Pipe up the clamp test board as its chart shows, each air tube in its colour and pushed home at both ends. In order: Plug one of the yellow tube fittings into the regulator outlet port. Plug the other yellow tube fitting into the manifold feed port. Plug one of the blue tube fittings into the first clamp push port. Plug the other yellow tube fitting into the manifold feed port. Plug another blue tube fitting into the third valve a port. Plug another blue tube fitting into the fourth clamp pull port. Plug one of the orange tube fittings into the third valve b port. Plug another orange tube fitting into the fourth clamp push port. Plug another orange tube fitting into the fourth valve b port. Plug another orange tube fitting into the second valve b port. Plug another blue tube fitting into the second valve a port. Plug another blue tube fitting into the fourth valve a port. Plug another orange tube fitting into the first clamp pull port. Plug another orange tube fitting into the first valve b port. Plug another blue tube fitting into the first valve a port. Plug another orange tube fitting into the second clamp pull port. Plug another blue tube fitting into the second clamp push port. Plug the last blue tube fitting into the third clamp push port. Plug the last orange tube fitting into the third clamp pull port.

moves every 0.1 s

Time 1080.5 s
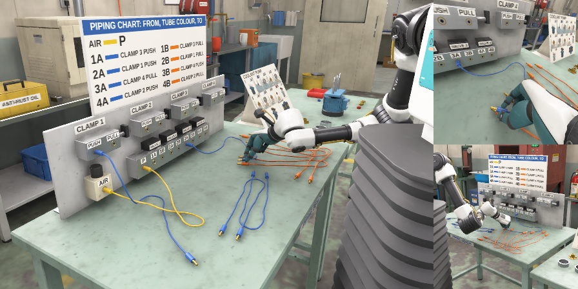C522 R529625523450586492485500599001t516533625i516555625m507544567r490542559l479540554e638582497

R499499499
Rt502506498
hold
hold
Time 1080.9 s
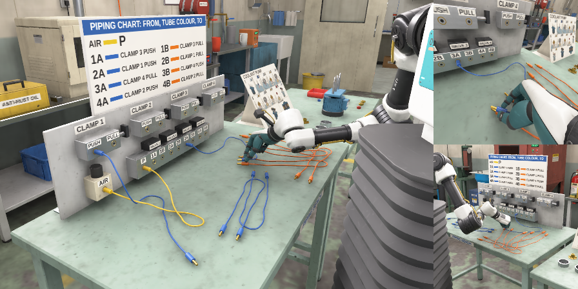C522 R529625523450586492485500599001t517534624i516556625m507544567r490542559l479540554e637582497

R499499498
R499500497
R500500497
hold
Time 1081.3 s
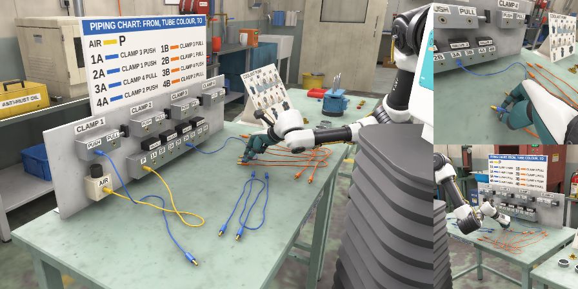C522 R529625522450586492485500599001t517534624i516556625m507544567r490542559l479540554e637582496

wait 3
Rt500503499i500497499
Rt500499500i500499500
Rt500498500i500502500
Ri500502500
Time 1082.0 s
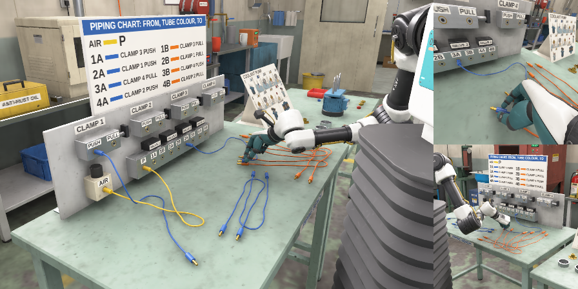C522 R529625522450586492485500599003t517532624i516556625m507544567r490542559l479540554e637582496

hold
Ri500503500
Ri500502500
R499499498
hold
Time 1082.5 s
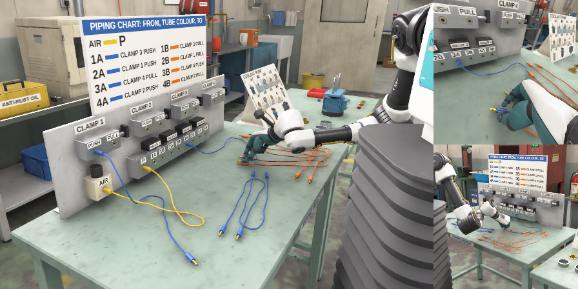C522 R529625522450586492485500599005t517532624i516559625m507544567r490542559l479540554e637582496

R500500498t499501500i499501500m500500502r500500502l500500502
R500501499
R500501499m500500502
R500500499t500501500r500499501
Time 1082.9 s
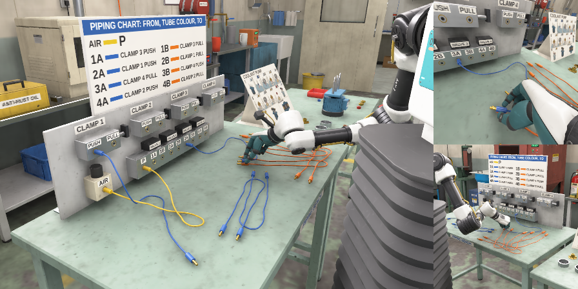C522 R529626522450586492485500599005t516532624i516560625m507544568r490542561l479540556e637583495

hold
hold
hold
Rt499505500i501495500m500500505r500499504l500499504
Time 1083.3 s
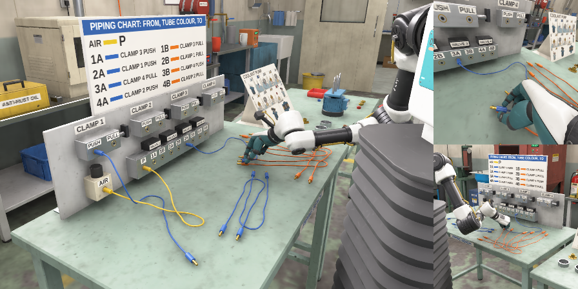C522 R529626522450586492485500599004t516533624i516560625m507544569r490541562l479540556e637583495

hold
Rt499503500i501497500
Rt500504498i501496498
Rt500508497i501492497m500500498r500500498l500500498
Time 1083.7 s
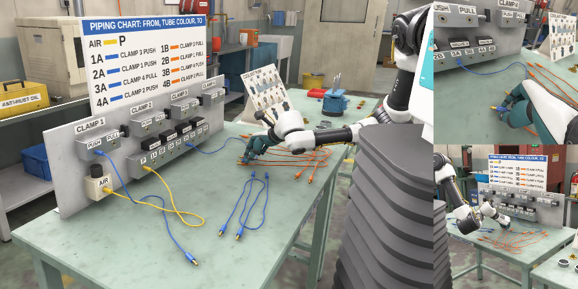C522 R529626522450586492485500599002t516534625i516559626m507544574r490540566l478539560e637583495

Rt500512496i501489496m500500497r500500497l501500497
R499499499m500500497
Rt501511496i502489496m500500497r500500497l501501497
Rm500500497r500500497
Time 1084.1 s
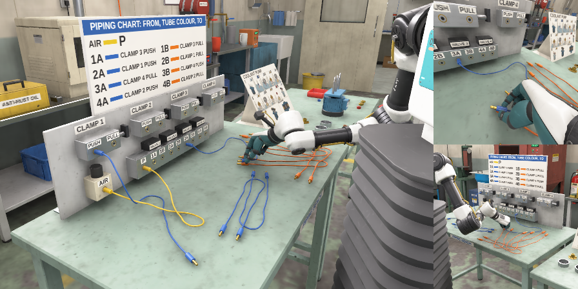C522 R529626522450586492485500599000t516536624i516558625m507544570r490540563l479540557e637583495

Rm500500497l500500498
Rt501511497m500500497r500500497l500500498
hold
Rm500500497r500501497l500501498
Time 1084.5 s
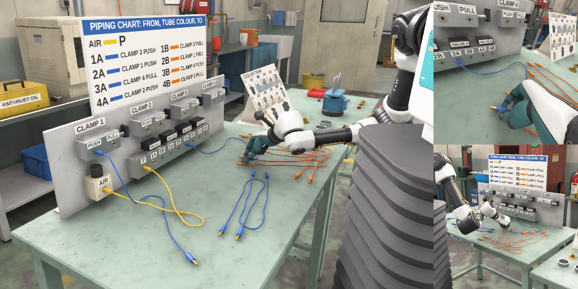C522 R529626522450586492485500599000t516535624i516557625m507544567r490540559l479540554e637583495

hold
R500498499m500500497r500501498l500501498
R500496499
R500495499
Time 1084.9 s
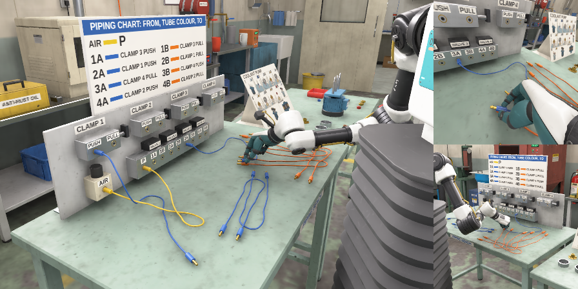C522 R529626522450586492485500599000t516536624i516557625m507544564r490541557l479541552e638583495

R499494499m500501499r500501499l500501499
R499494499
R499492499
R498491504500501500500
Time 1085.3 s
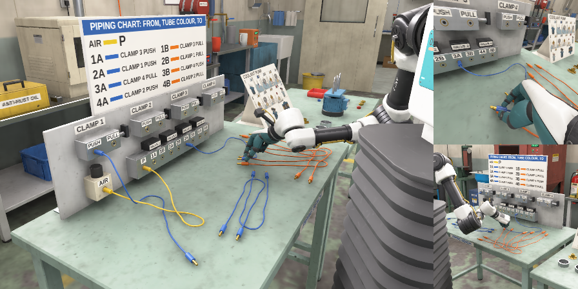C522 R529624522450586492485500599001t516536624i516557625m507545563r490542556l478542551e637582497

R496490511500504500500
R493489520500508500500
R492485528500511500500
R492482532501512499500
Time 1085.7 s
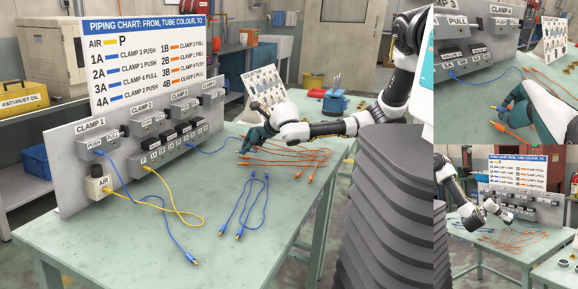C522 R527619530450586497494501600001t516536624i516557625m507545563r490542556l478542551e633579502

R492481533501513499500t502511496r499501500
R493481533500513500500
R494481533500513500500
R494480532501513500500
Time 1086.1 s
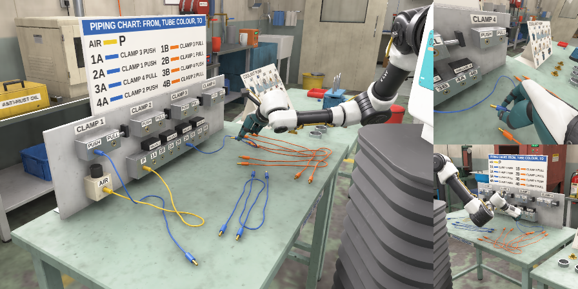C522 R524612544450587506512501599001t517536624i516557625m507545563r490543556l478542551e626574510

R495479532501513500500
R496478533501513500500
R497478533500513499500
R498478532500512499500
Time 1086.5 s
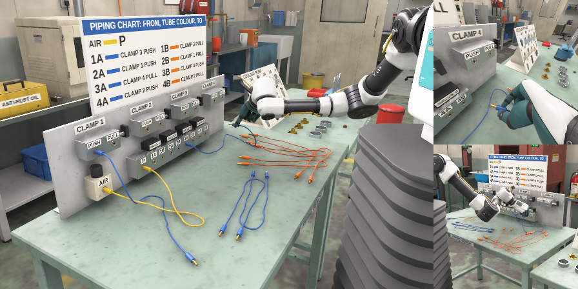C522 R522604559452587515530500595000t518536624i516557625m507545563r490543556l478542551e617570515

R499476532500512500500
R500475532501512500500
R502475532501512500500
R504477530500511500500
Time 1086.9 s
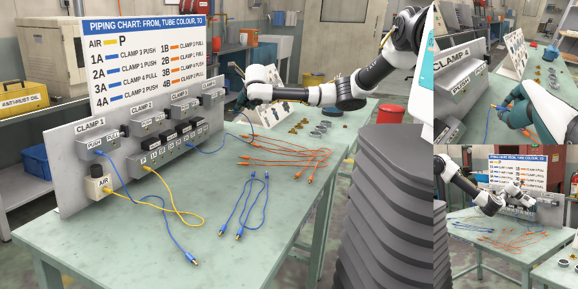C522 R522595573456587523546500589000t518536624i516557625m507545563r490543556l478542551e610565519

R504480527500510500500
R503482522500508500500
R503486516500506500500
R500490511
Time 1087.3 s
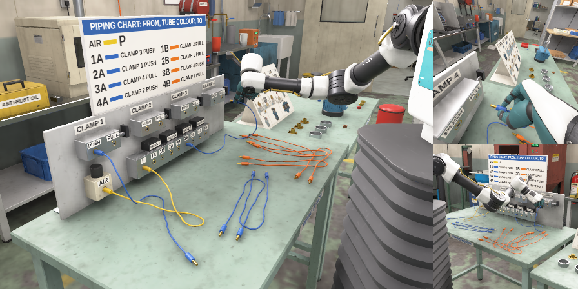C522 R524588583459587527556501583000t518536624i516557625m507545563r490543556l478542551e605561521

R495494507501502500500
R491497505
R491499503
R494499502
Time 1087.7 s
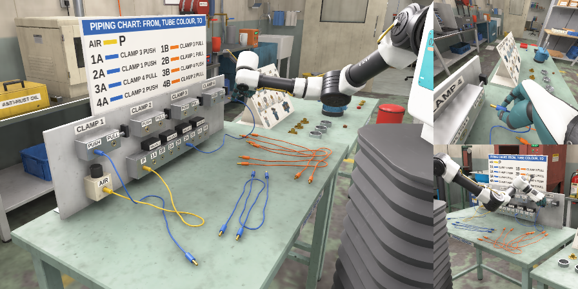C522 R521587586459587528558500582000t518536624i516557625m507545563r490543556l478542551e599562518

R497498501
R499498501
hold
Rt499510497
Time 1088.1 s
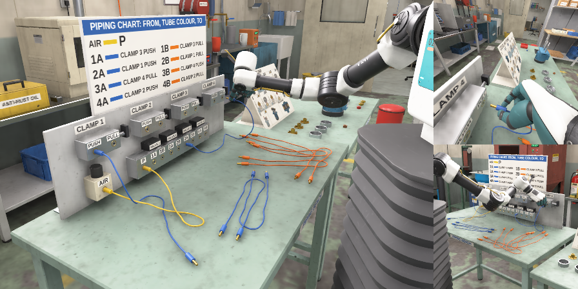C522 R520588587459587529557500582000t518536624i516557625m507545563r490543556l478542551e597562518

hold
hold
hold
hold
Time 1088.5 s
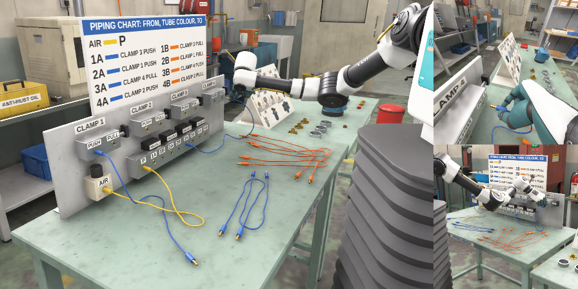C522 R520588586459587529557500582001t517536624i516557625m507545563r490543556l478542551e597562518

R502497498
hold
hold
hold
R497497501499499500500
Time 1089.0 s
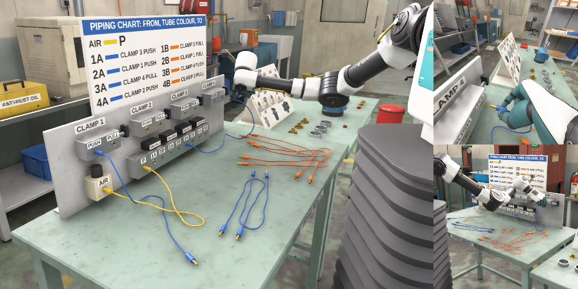C522 R520587586459587529558500582001t517536624i516557625m507545563r490543556l478542551e598562518

R494498503499498499500
R493498504499497499500
R494498503
R496497503
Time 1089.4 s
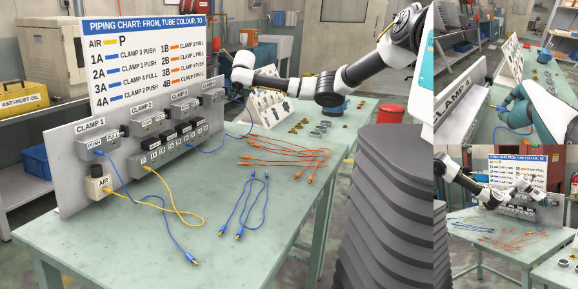C522 R517587588459588526555501584001t517536624i516557625m507545563r490543556l478542551e594561517

R498498502
R500498500
hold
hold
R500497499
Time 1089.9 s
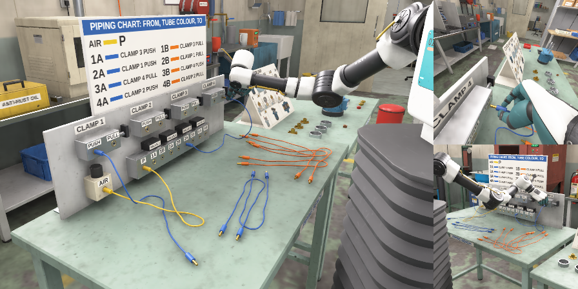C522 R517587589459588526555501584001t517536624i516557625m507545563r490543556l478542551e592561516

R499497500
R498498500
hold
R499498499
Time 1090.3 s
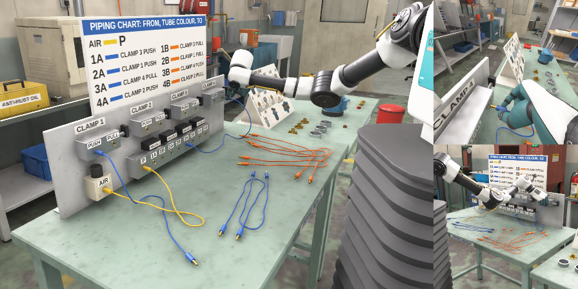C522 R516587589459588526555501584001t517536624i516557625m507545563r490543556l478542551e591561516

R499498500
R499498499
R500498499
hold
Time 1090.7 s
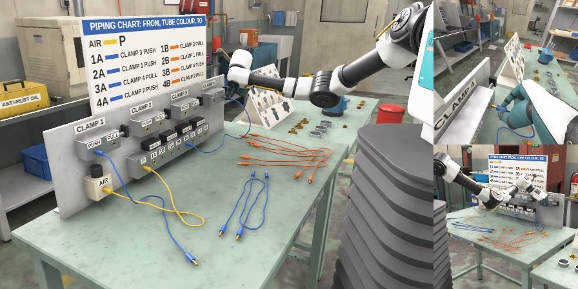C522 R515587589459588526555501584001t517536624i516557625m507545563r490543556l478542551e590561515

hold
R500498499
R499498499
R498498499500501499500
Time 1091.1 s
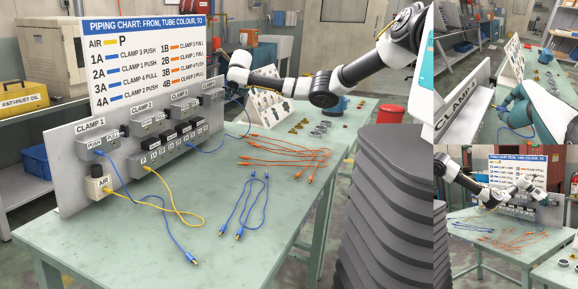C522 R515587590459588526555501583001t517536624i516557625m507545563r490543556l478542551e590561515

R498498500
R498498500
R498498500500501501500
R497498500
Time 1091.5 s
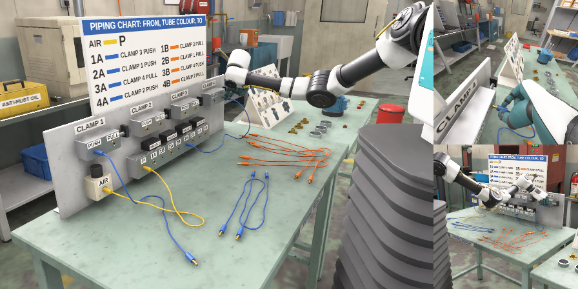C522 R514587590460588527557501582000t516536624i516557625m507545563r490543556l478542551e587561514

R497498500
Rt502510497
R499498499501500500500
hold
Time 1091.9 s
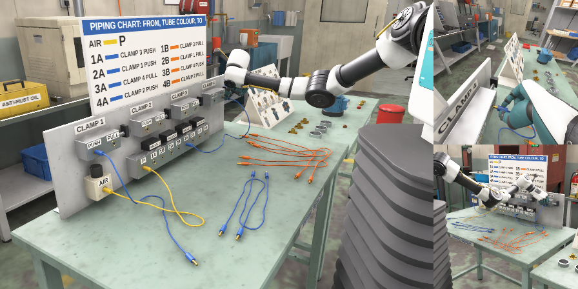C522 R514587590460588527557500582000t515536624i516557625m507545563r490543556l478542551e586561514

hold
Rt503510497
R500499499
R500500499
R499500500
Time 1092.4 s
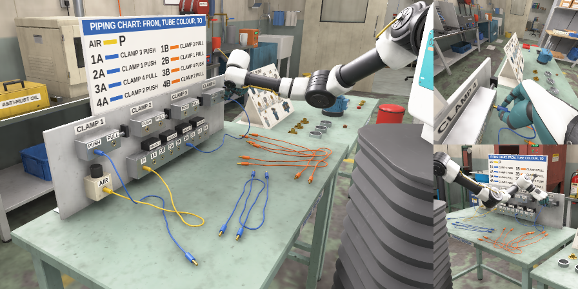C522 R514587590460588527557500582000t516536624i516557625m507545563r490543556l478542551e586561514

hold
Rt504511497
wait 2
Rt504515495i502486495
Rt504516494i502485494
hold
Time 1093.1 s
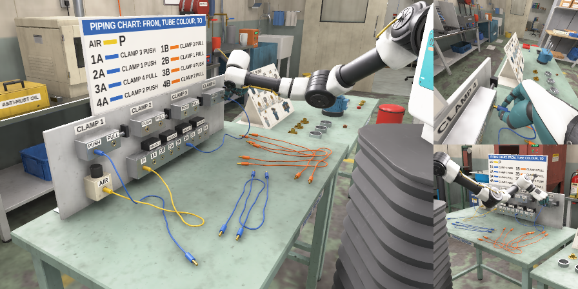C522 R514587590460588527557500582000t516536624i516557625m507545563r490543556l478542551e586561513

hold
hold
R498499500
R497499501
R496499501
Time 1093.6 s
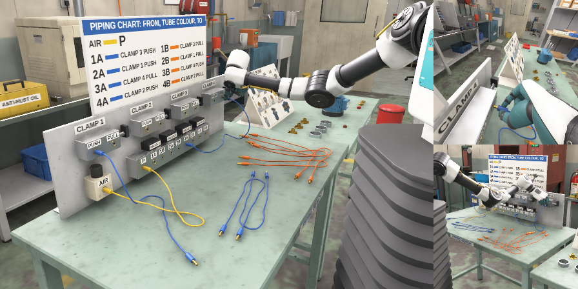C522 R514587590460588527557500582000t515537624i516557625m507545563r490543556l478542551e586561513

R496499501
R496499501
R497499501t506515495i503484494
hold
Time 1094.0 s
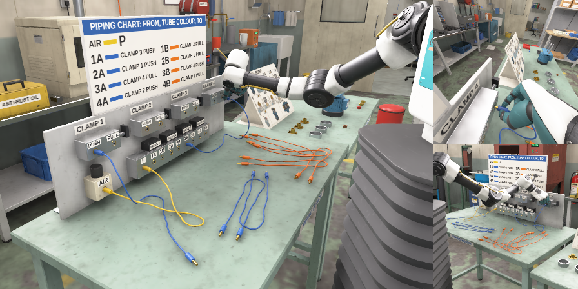C522 R513587591460588527557500582000t515537624i516557625m507545563r490543556l478542551e584560513

hold
R499500500
R500500499
R501500499
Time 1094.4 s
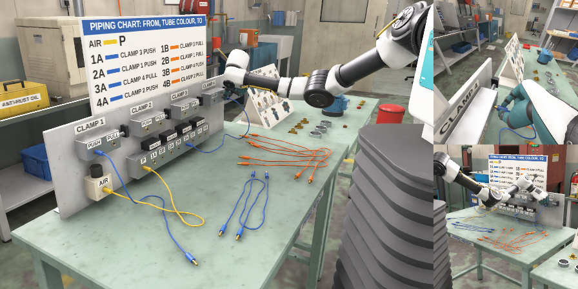C522 R513587591460588527557500582000t516536624i517557625m507545563r490543556l478542551e585560513

R502500498
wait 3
R501500499t502508497i501492497
Rt499500500i500499500
Rt500498500i500502500
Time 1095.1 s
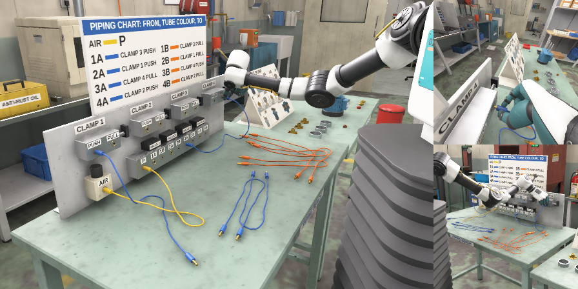C522 R513587590460587527557500582001t517535624i517557625m507545563r490543556l478542551e586561513

Rt500496500i499504500
Rt501496500i500504500
Rt500497500
Ri500502500m500500502r500499502l500499501
Rt499499500i499502500m500499505r500499504l501498505
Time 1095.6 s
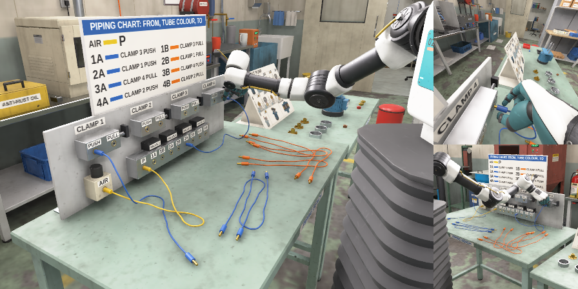C522 R513588591460588527557500582008t517531624i517562625m507545563r490542556l478542551e586561513

Rt498499500m500500506l500499503
Rm500497505r500499506l501498506
R503498497500501500500m499499504
R506498495m499500505r500499505
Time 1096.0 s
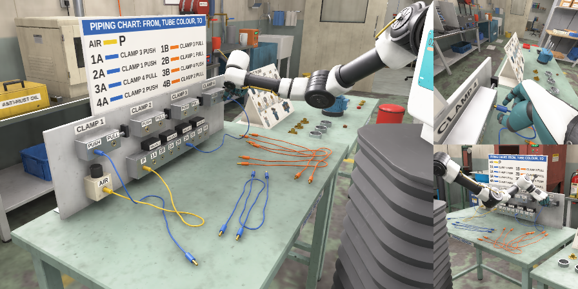C522 R514588590460588527557500582008t516530624i516564625m507543569r490541562l479540556e586561513

R508497493500502501500r500500502l500500502
R509497493501502501500m500500502r500500502
R508497494501502501500m500500502
R506497495m500500501
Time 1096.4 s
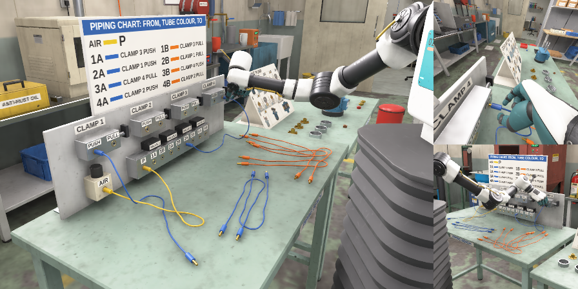C522 R517588588460587529559500581009t515530624i516564625m506543573r490541566l479539559e591562515

R503497496500501501500
R502498498
hold
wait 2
Rt500504500i500495500
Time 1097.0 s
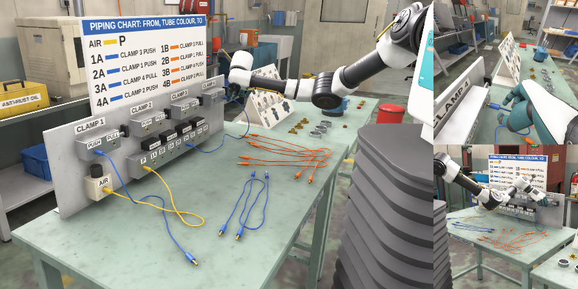C522 R517587587460587530560501580009t515530624i516564625m506543574r490541566l479539559e592562515

hold
Ri500495500
Rt499504500i500496500
Rt499500500i500499500
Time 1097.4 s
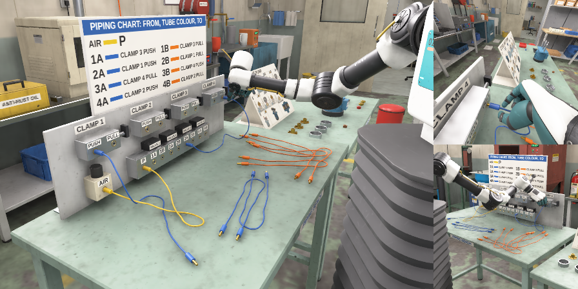C522 R517587587460587530560501580002t515534624i516558626m506544574r490541566l479539559e592562515

Rt500504499i501495498m500500499r500500499
Rt500502500i500499500m500500501r500499500
Rt501503499i501496499m500500499
Rt501506498i501493498m500500497r500500498l500500498
